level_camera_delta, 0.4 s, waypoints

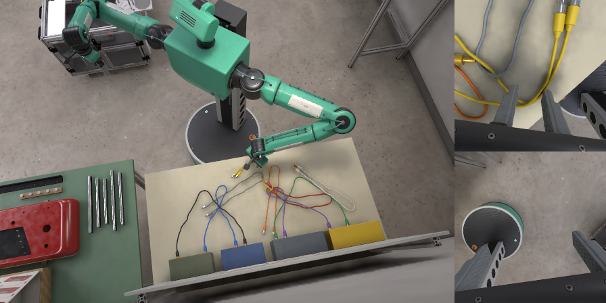R -643 1171 857, 0 100 0, -85 0 53, 110. L 104 1495 487, -3 100 -2, -67 0 74, 31. Base. Camera 1546, -3 94 35, 100 3 0

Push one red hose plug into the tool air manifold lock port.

R500500500500500500500 L523492466499555502500 B500500500
